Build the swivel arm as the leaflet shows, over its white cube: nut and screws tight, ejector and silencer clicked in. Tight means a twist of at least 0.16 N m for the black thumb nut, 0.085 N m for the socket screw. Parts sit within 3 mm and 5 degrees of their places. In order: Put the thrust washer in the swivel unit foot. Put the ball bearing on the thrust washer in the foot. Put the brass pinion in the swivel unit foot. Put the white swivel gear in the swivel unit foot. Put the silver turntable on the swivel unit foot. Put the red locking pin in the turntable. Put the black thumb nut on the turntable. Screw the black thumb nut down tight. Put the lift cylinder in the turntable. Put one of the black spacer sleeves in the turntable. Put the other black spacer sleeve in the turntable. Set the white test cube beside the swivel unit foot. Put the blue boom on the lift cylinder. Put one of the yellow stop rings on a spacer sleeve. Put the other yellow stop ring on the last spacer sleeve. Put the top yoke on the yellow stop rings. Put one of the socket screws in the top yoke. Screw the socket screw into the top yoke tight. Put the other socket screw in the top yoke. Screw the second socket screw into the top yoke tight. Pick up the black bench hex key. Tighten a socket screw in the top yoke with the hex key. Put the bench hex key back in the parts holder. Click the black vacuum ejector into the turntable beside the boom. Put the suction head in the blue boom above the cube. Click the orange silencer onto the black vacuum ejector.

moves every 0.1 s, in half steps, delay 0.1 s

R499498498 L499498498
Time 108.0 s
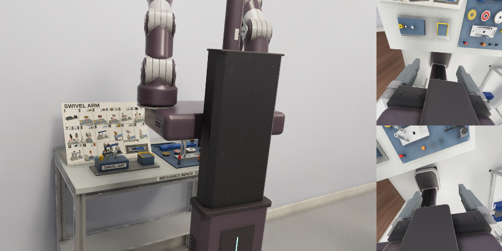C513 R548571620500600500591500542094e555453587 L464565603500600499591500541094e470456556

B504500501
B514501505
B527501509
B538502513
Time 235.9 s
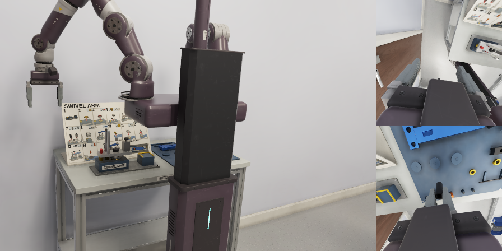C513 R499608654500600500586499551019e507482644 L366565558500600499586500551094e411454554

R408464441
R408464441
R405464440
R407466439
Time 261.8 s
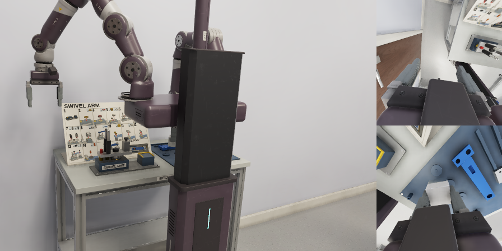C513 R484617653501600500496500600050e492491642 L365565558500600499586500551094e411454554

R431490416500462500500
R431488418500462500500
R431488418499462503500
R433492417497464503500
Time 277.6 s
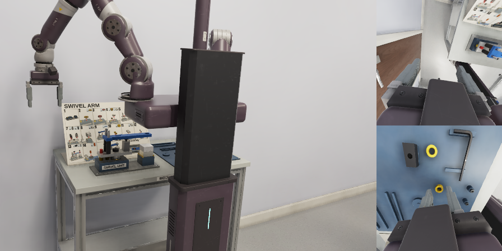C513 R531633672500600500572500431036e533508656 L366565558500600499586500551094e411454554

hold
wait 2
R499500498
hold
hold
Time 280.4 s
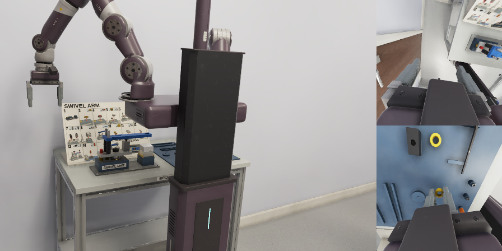C513 R526630668500600500577500436021e528505654 L366564558500600499586501551094e411454554

R417454448498474501500
R417454448498472501500
R417456448498472501500
R416454447498472501500
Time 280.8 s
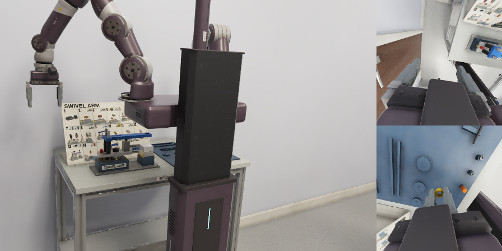C513 R508620657501600501588500452021e514495645 L365565558500600499586500551094e411454554

R417454448499472503500
R417454448499474503500e460466440
R417456448498474501500
R416454447498472501500
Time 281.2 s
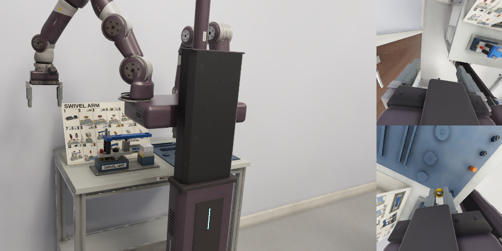C513 R487609645501600501596500473021e501484629 L365565558500600499586500551094e411455554

R417456448496472501500
R416458447496472501500
R414462447499472503500
R413466445499472503500
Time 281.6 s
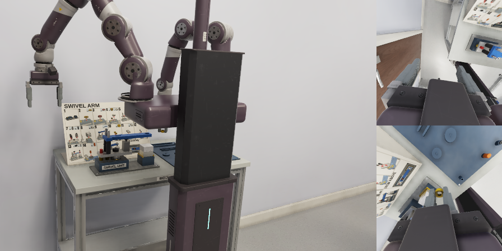C513 R471601635501600501600499491021e496480621 L365565558500600499586500551094e411455554

R411472444496472501500
R411476444496470501500
R409480445498470501500
R409480445499470503500
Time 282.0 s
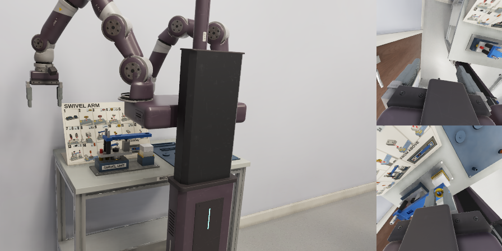C513 R450594621501600500599499515021e486480610 L365565558500600499586500551094e411454554

R409480445499470503500
R411480444499472503500
R411480444499472503500
R411482444498470501500
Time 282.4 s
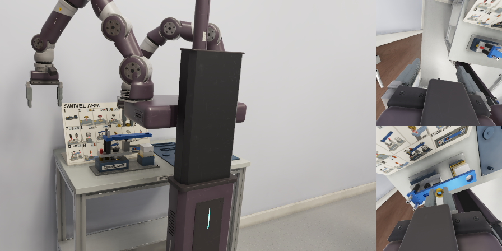C513 R433591611501600501594499534021e480482605 L365565558500600499586500551094e412454554

R422492451498474501500
R436502461499478503500
R462510477
R489514491
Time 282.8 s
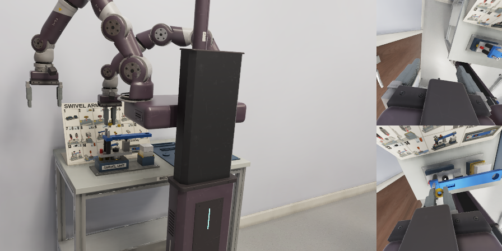C513 R416589600501600500586499551021e471490600 L365565558500600499586500551094e412454554

R502510499
hold
hold
hold
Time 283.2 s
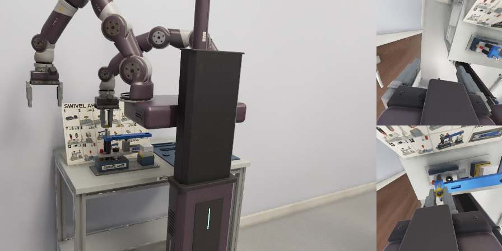C513 R414591599500600500585500552021e469492600 L366565558500600499586500551094e412454554

R501504497 Le489494499
R502508499
R502510499
R503510501
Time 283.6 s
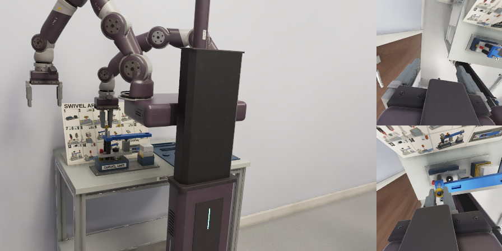C513 R414593599500600500585500552021e468493599 L365565558500600499586500551094e410454554

hold
R504502499
hold
hold
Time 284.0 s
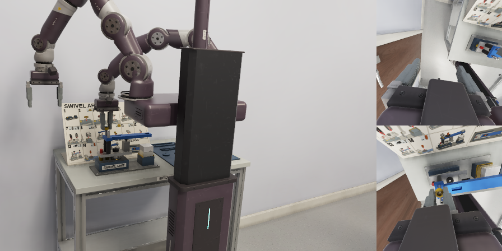C513 R414594599500600500585500552021e468493600 L366565558500600499586500551094e411453554

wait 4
R504498499
hold
hold
R504512499
R504528499
R504532499
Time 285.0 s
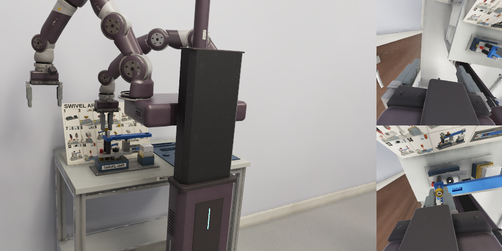C513 R414596599500600500585500552021e468494599 L366565558500600499586500551094e411453554

R502526499
R504514499
hold
R504500499
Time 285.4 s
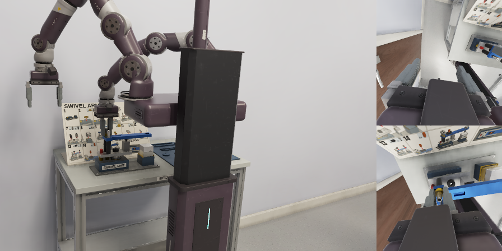C513 R414601599500600500585500552021e466498600 L365565558500600499586500551094e411453554

hold
R504500499500498500514
R504500499500498500509
R502492499500500500500
R502460499
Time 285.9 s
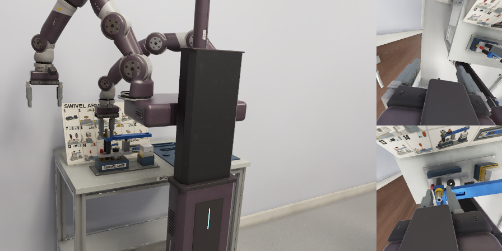C513 R414601599500600500585500553035e466497599 L365565558500600499586500551094e411454554

R508432504
R539444522500500500505
R573472545500500500506
R591494555
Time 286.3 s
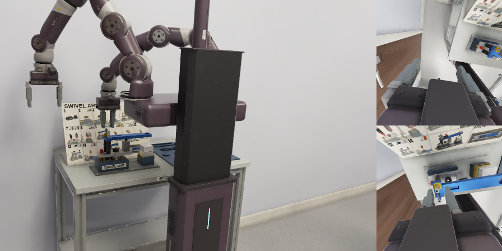C513 R419591602500600500585501553036e473486602 L365565558500600499586500551094e411453554

R597506560
R597514560
R597516560
R597516560
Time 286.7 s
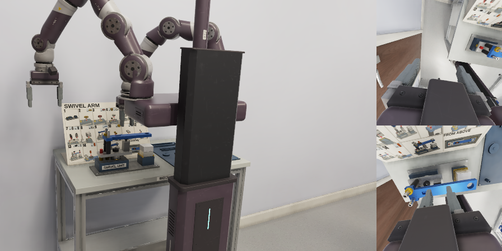C513 R436592614499600499585501553036e481481608 L366565558500600499586500551094e410454554

R597516561
R595518560
R597520560501502497500
R594522558
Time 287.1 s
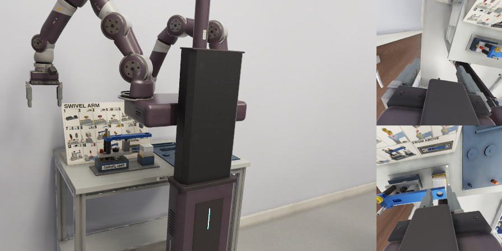C513 R457596627499600499585501553036e489478616 L366565558500600499586500551094e410454554

R594526558
R595530560
R594532558
R594534558e544524548 Le499500498
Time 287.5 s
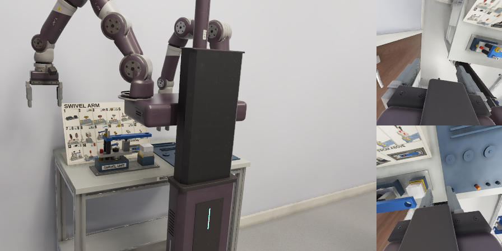C513 R478603642500600499585501552036e499480630 L365565558500600499586500551094e410454554

R594534558
R594532556
R594534556
R594534558
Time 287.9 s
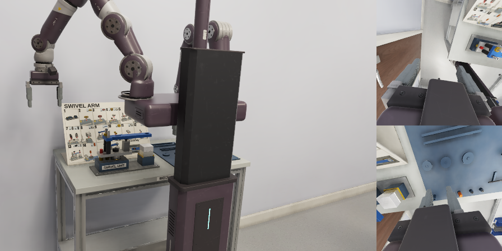C513 R495609653499600499585501552036e507485639 L366565558500600499586500551094e410454554

R594534558
R594534558
R594534558
R594532558
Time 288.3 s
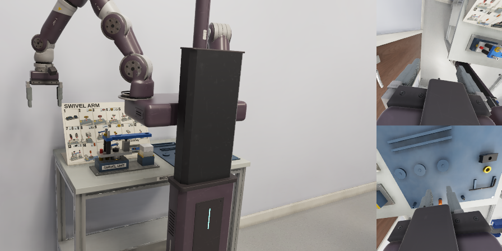C513 R515617666499600499585501552036e521492650 L366565558500600499586500551094e410454554

R594532558
R594534556
R592534557
R580538548
